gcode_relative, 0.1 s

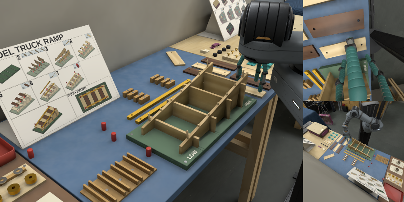R 81 -394 27, 0 -1 -100, -99 14 0, 87. Base. Camera 487 691 572, -1 -87 -50, -100 1 0

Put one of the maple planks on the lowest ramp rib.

G91 G1 X-0.2 Y-0.1 Z-7.0
